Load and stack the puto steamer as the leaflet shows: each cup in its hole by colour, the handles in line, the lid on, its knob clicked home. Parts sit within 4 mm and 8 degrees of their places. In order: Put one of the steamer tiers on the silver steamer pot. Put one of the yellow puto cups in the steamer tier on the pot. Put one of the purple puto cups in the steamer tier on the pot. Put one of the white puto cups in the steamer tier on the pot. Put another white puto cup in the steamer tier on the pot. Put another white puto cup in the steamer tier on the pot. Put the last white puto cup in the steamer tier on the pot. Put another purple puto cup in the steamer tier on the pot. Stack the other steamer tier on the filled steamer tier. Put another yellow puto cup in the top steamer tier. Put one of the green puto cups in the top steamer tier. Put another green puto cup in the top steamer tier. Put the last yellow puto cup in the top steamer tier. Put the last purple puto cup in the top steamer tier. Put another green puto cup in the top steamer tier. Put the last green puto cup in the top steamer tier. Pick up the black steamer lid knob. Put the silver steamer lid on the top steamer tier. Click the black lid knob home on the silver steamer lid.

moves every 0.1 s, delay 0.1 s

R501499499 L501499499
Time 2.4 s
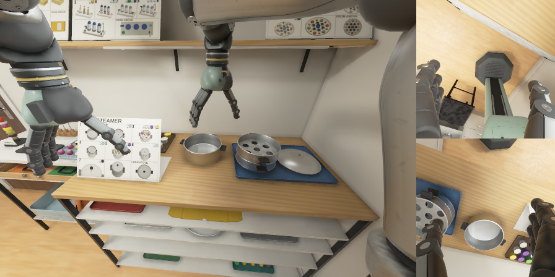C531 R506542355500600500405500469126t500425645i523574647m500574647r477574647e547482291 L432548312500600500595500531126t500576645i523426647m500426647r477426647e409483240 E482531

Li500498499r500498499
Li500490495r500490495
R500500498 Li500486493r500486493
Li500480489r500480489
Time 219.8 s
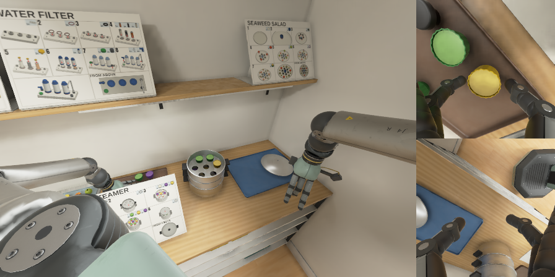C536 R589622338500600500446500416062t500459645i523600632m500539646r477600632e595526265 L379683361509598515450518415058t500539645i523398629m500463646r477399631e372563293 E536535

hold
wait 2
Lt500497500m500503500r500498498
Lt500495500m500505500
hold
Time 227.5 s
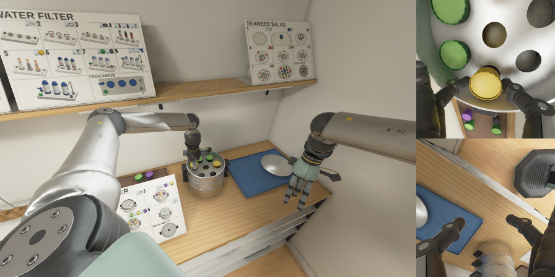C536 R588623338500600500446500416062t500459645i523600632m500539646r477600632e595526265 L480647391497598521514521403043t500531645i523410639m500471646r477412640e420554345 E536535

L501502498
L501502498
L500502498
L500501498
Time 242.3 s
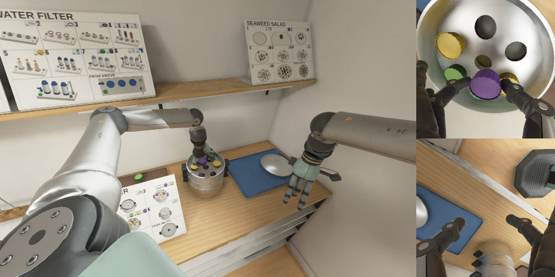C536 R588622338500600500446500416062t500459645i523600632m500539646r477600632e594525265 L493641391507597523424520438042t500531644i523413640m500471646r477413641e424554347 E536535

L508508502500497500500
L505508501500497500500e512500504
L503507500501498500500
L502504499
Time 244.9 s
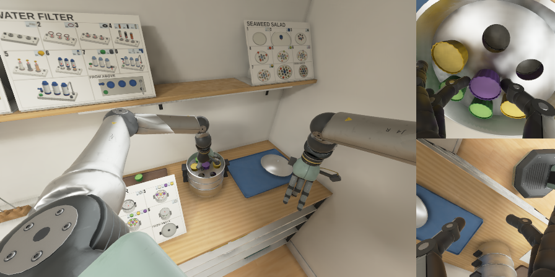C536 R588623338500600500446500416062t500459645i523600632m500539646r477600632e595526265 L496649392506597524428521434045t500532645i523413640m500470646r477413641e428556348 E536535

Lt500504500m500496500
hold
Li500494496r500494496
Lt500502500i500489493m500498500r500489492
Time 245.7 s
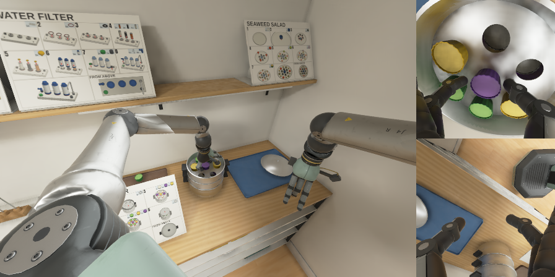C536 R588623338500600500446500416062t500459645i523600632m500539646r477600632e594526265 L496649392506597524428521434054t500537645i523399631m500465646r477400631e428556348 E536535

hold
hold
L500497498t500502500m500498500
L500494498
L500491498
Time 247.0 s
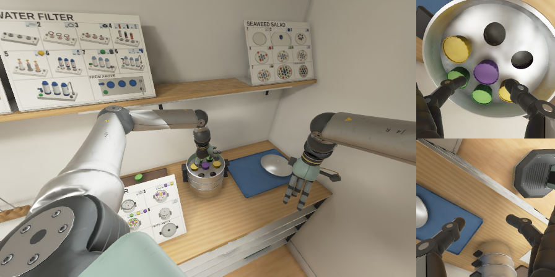C536 R588623338499600500446500416062t500459645i523600632m500539646r477600632e594526265 L494640391506597524428521434057t500538645i523398629m500463646r477397629e424553347 E536535

L482493494499499500500
L477494493499499500500
L474495491499499500500
L471496491499498499500
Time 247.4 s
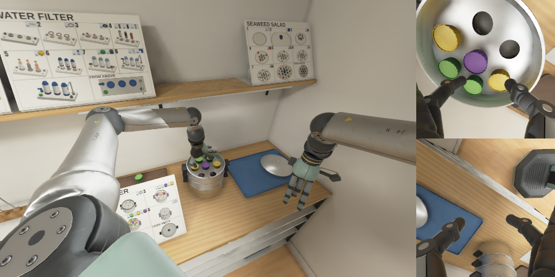C536 R588623338499600500446500416062t500459645i523600632m500539646r477600632e595526265 L484638388506597523430520432057t500538645i523398629m500463646r477397629e415553343 E536535

L469497491499498499500
L467498491499498500500
L467499492499498500500
L467500493499498499500
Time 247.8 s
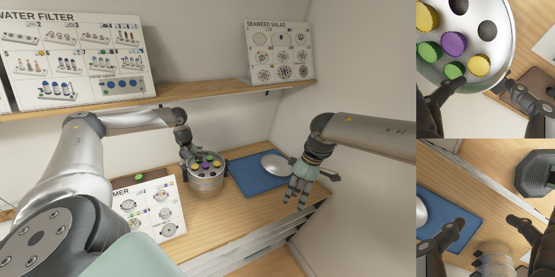C536 R588623338500600500446500416062t500459645i523600632m500539646r477600632e595526265 L472637385506597522432520430057t500538645i523398629m500463646r477397629e403555336 E536535

L466501492499498499500
L467503493499498499500
L466505493498498500500
L465506493498498500500
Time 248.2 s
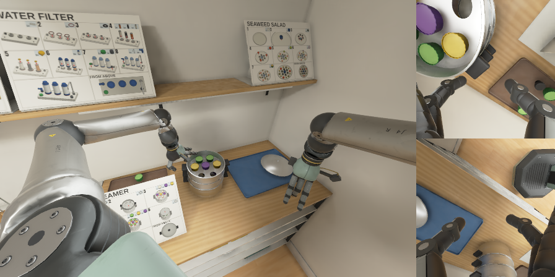C536 R589623338499600500446500416062t500459645i523600632m500539646r477600632e595526265 L457639383507598520434520428057t500538645i523398629m500463646r477397629e392557327 E536535

L464506493499498499500
L464506492499498499500
L465507490499498499500e483508478
L467510490499498499500e486508479
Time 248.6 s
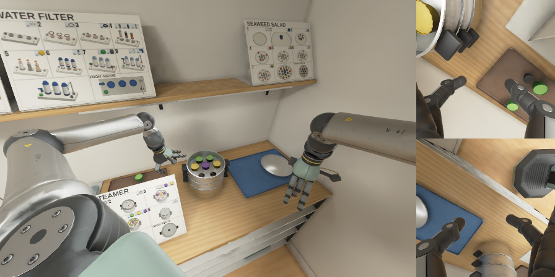C536 R589623338499600500446500416062t500459645i523600632m500539646r477600632e595526265 L442642380508598518436519425057t500538645i523398629m500463646r477397629e383559316 E536535

L467512491499498499500e488507480
L468512492499498499500
L469513491499498499500
L470513491
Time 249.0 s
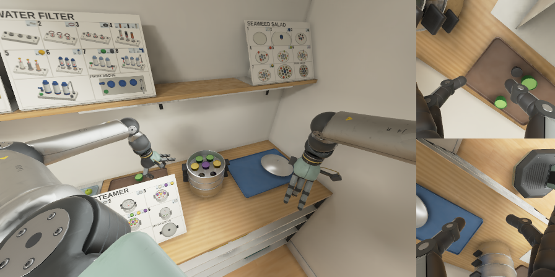C536 R589622338500600500446500416062t500459645i523600632m500539646r477600632e595526265 L427647377509598517439519423057t500538645i523398629m500463646r477397629e378561306 E536535

L470513492499499499500
L471514491499498499500
L472514490499498500500
L474514490499499500500
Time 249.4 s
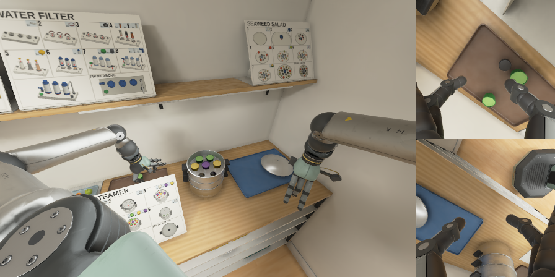C536 R589622338500600500446500416062t500459645i523600632m500539646r477600632e595526265 L414654373510598515441518421057t500538645i523398629m500463646r477397629e374562299 E536535

L477515490e496504489
L479515490500499499500
L481515490
L483514491
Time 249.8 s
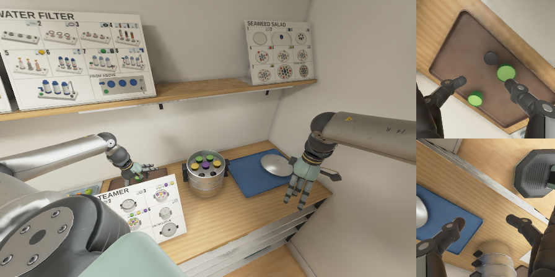C536 R589622338500600500446500416062t500459645i523600632m500539646r477600632e595526265 L404662369510598514442518420057t500538645i523398629m500463646r477397629e373563294 E536535

L485515493499500500500
L487515494
L490516494500499500500
L493515495
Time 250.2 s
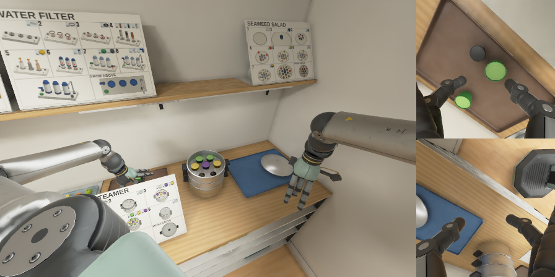C536 R589622338500600500446500416062t500459645i523600632m500539646r477600632e595526265 L398668367511599513442517420057t500538645i523398629m500463646r477397629e372563294 E536535

L495515496
L497515497
L499515498
L500513499e503504507
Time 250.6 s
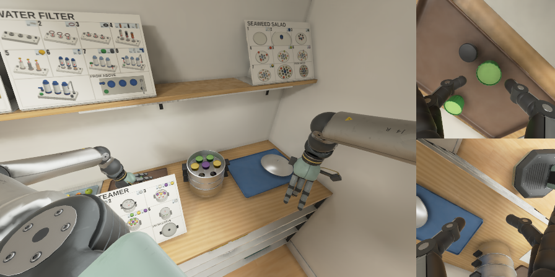C536 R589622338500600500446500416062t500459645i523600632m500539646r477600632e595526265 L396675366511598514443517420057t500538645i523398629m500463646r477397629e373563296 E536535

L501512499
L500511499
L499510499
L499507498e504496510
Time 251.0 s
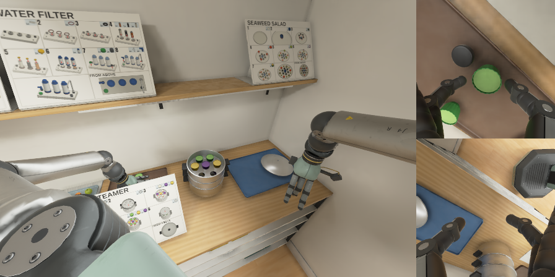C536 R589622338500600500446500416062t500459645i523600632m500539646r477600632e595525265 L396681366510599514443517420057t500538645i523398629m500463646r477397629e374564299 E536535

L500504498e504494510
hold
hold
hold
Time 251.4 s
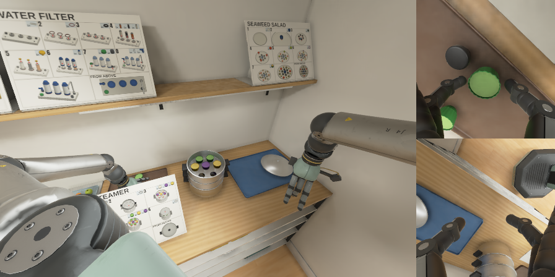C536 R589623338500600500446500416062t500459645i523600632m500539646r477600632e595526265 L396684366511599514443517420057t500538645i523398629m500463646r477397629e375563300 E536535

hold
L501499499
L502499499
L502499499
hold
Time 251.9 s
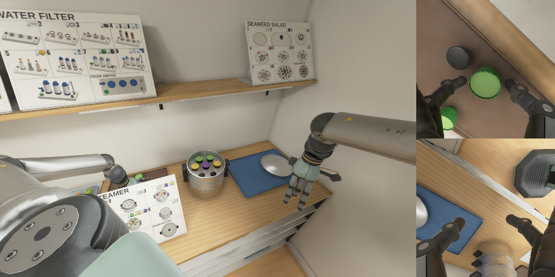C536 R589623338500600500446500416062t500459645i523600632m500539646r477600632e595526265 L396684366511598514443517420057t500538645i523398629m500463646r477397629e375563301 E536535

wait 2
Lt500497500m500503500
Lt500495500m500505500
hold
Lt500495500m500505500
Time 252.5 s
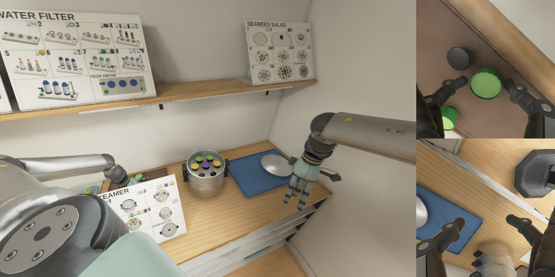C536 R589623338500600500446500416062t500459645i523600632m500539646r477600632e595526265 L396684366511598514443517420051t500535645i523398629m500467646r477397629e375563301 E536535

Lt500499500m500501500
Lt500497500i500501501m500505500r500501501
Lt500499500i500500499m500501500r500500499
Lm500501500
Lt500495499i500502501m500506499r500501501
Li500503502r500502502
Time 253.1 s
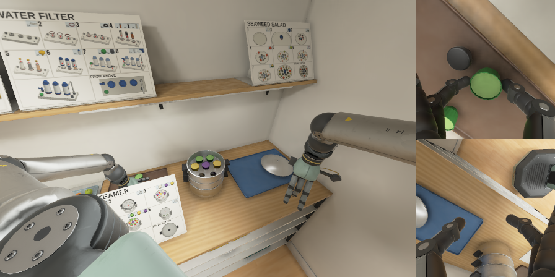C536 R589623338500600500446500416062t500459645i523600632m500539646r477600632e595526265 L396684366511598514443517420045t500533645i523400632m500470646r477400632e375563301 E536535

Li500503502r500503503
Li500501501m500506499r500504503
Li500499500r500504503
Lr500503502
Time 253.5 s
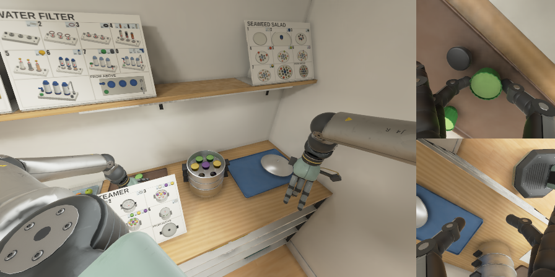C536 R589623338500600500446500416062t500459645i523600632m500539646r477600632e595526265 L396684366511598514443517420043t500532644i523407637m500471646r477404635e375563301 E536535

Lr500504503
L500498498t500495500i500502501r500504503e502496505
L500496498i500503502r500504502e502494506
L500494498i500504503r500502501
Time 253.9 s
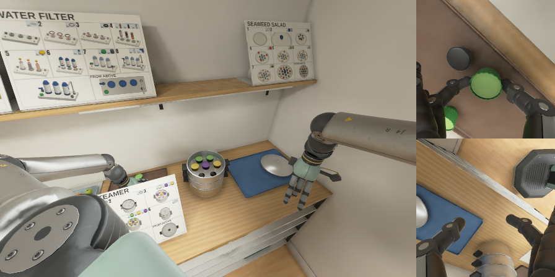C536 R589623338500600500446500416062t500459645i523600632m500539646r477600632e595526265 L396684366510599514443517420042t500532645i523407637m500471646r477408638e375562301 E536535

L500491498t500496499i500504503r500501501
L500489499i500503502r500503502
L500487499i500500499m500505499r500502501
L501486499i500499499r500498499
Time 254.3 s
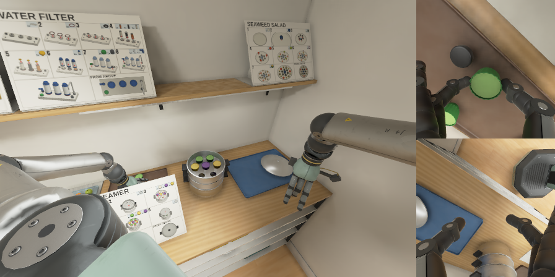C536 R589623338500600500446500416062t500459645i523600632m500539646r477600632e595526265 L396680366511598514443517420042t500531645i523411640m500471646r477411640e374561299 E536535

L502485498i500501500m500506499r500499499
L502484498i500502501
L503483500r500498498
L505483501
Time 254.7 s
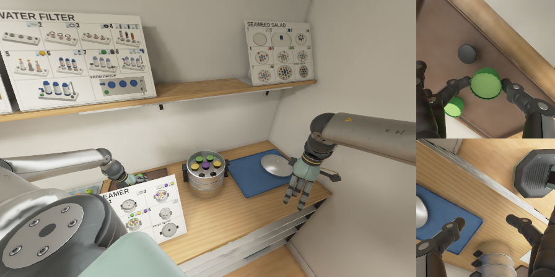C536 R589623338500600500446500416062t500459645i523600632m500539646r477600632e595526265 L397673367511598514443517420042t500531645i523412640m500471646r477414642e373560296 E536535

L508483502
L511483503
L513483505500501500500
L515482506
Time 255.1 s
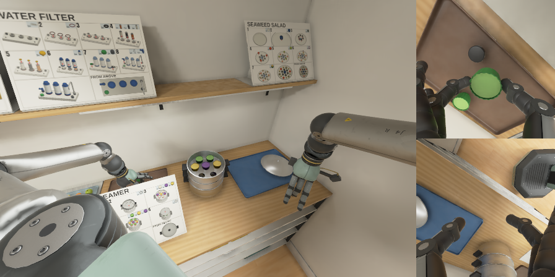C536 R589623338500600500446500416062t500459645i523600632m500539646r477600632e595526265 L401667368511598514443517420042t500531645i523413640m500471646r477412640e373559296 E536535

L517482505
L520482505
L521482505501501500500
L523482505
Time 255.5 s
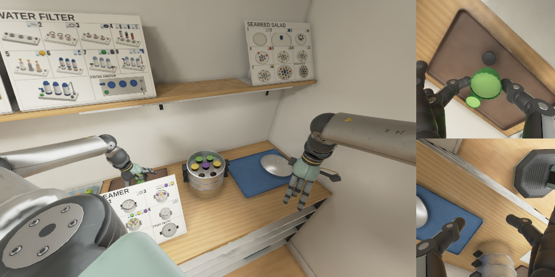C536 R589623338500600500446500416062t500459645i523600632m500539646r477600632e595526265 L408660371511598514442518420042t500531645i523413640m500471646r477412640e374559298 E536535

L523482505500501499500
L525482505500502499500
L525483504
L528483504500501500500
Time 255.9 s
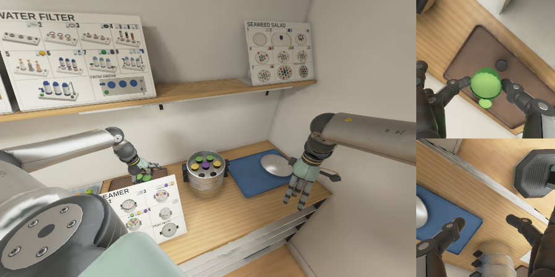C536 R589623338500600500446500416062t500459645i523600632m500539646r477600632e595526265 L419652374512598514440519422042t500531645i523413640m500471646r477412640e376559303 E536535

L528484505500501500500
L529485505501502500500
L529485504500502500500
L530485503500502499500
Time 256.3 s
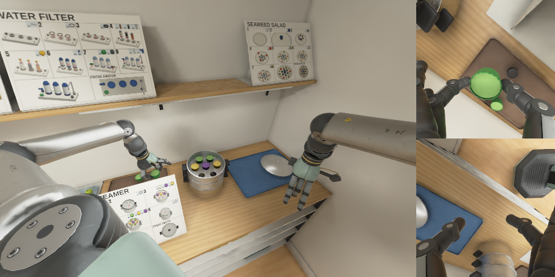C536 R589623338500600500446500416062t500459645i523600632m500539646r477600632e595526265 L431646376512598515439519423042t500531645i523413640m500471646r477412640e380558310 E536535

L531486502500503499500
L532487502501503500500
L532488501501502500500
L533489501500502500500
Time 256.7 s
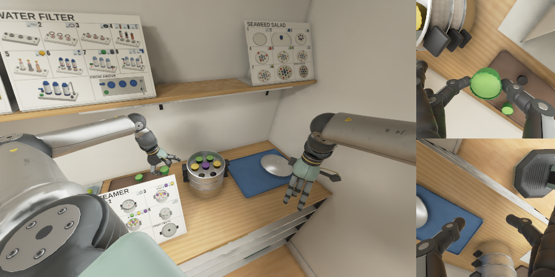C536 R589623338500600500446500416062t500459645i523600632m500539646r477600632e595526265 L444641378513598515436520426042t500531645i523413640m500471646r477412640e385558318 E536535

L533490501500502500500
L534490501501503499500
L533491500501503499500
L532493499500502500500
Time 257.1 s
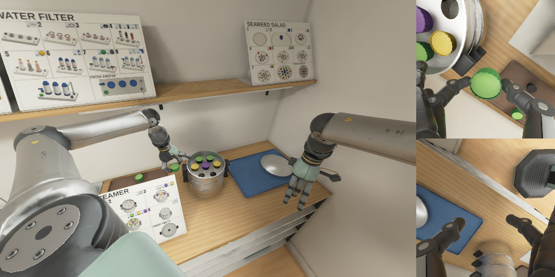C536 R589623338500600500446500416062t500459645i523600632m500539646r477600632e595526265 L459637379514598515433521428042t500531645i523413640m500471646r477412640e392557326 E536535

L532495499500502500500
L532496500500503500500
L532497500501503500500
Re497502503 L531498499501503500500e523495518
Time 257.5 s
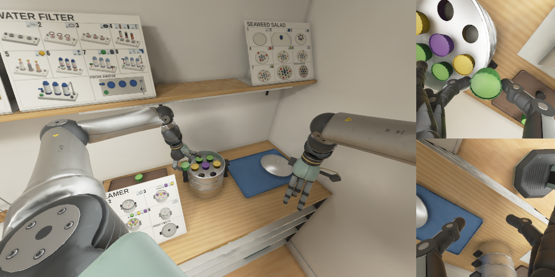C536 R589623338500600500446500416062t500459645i523600632m500539646r477600632e595526265 L473635380515598514431520431042t500531645i523413640m500471646r477412640e401557334 E536535

L530500499500502499500
L530501499500502499500
L528503499500502500500
L527504499501503500500
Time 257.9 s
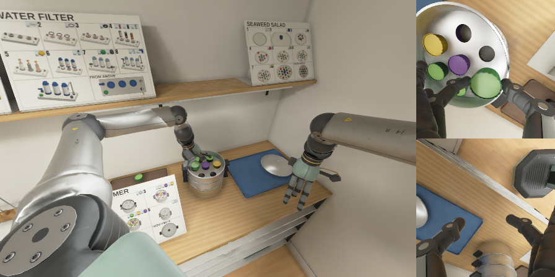C536 R588623338500600500446500416062t500459645i523600632m500539646r477600632e595526265 L486636380516598514429521433042t500531645i523413640m500471646r477412640e410555341 E536535

L525505499
L524506499500502500500
L523506499500502500500
L520506499500502500500
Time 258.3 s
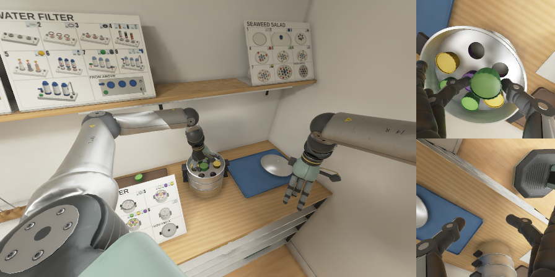C536 R588623338500600500446500416062t500459645i523600632m500539646r477600632e595526265 L498639380516598513426521436042t500531645i523413640m500471646r477412640e419556345 E536535

L517506499500502499500
Re497502503 L515507499501502499500e515500506
L511508499501501500500
L508508499
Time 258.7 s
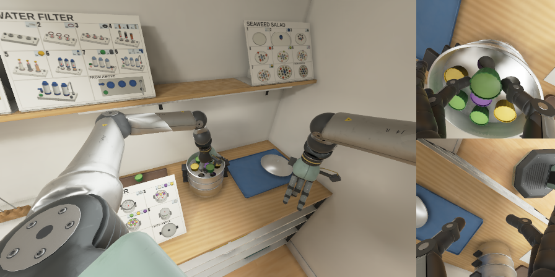C536 R588623338500600500446500416062t500459645i523600632m500539646r477600632e594526265 L503642380517598513425521438042t500531645i523413640m500471646r477412640e425557347 E536535

L505508498500501500500
L504507498
L502505498
L501502498
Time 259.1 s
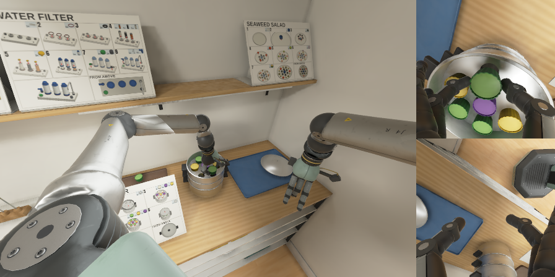C536 R588623338500600500446500416062t500459645i523600632m500539646r477600632e594526265 L506646381517598513424521439042t500531645i523413640m500471646r477412640e427558348 E536535

hold
hold
L501499498
L501500498
L501501498
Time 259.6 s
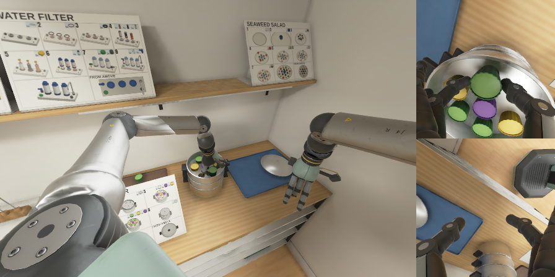C536 R588623338500600500446500416062t500459645i523600632m500539646r477600632e594526265 L506647380517598513424521438042t500531645i523413640m500471646r477412640e427559348 E536535

L500501498
L500501498
L500502498
hold
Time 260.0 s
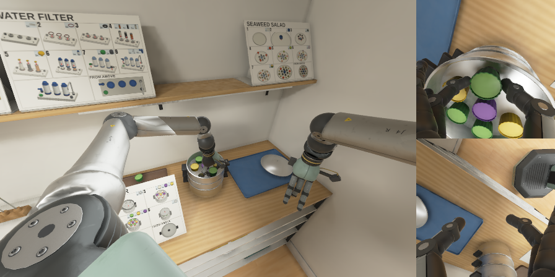C536 R588623338500600500446500416062t500459645i523600632m500539646r477600632e594526265 L506648380517598513424521438042t500531645i523413640m500471646r477412640e427559348 E536535

L500501498
hold
hold
hold
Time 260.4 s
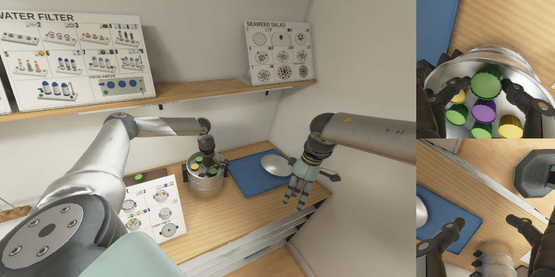C536 R588623338500600500446500416062t500459645i523600632m500539646r477600632e594526265 L506649380517598513424521438042t500531645i523413640m500471646r477412640e427559348 E536535

Lt500498500m500503500r500497498
Lt500499500m500501500r500499500
Lt500501500m500499500
Lt500501500
Lt500502500m500499500r500501500
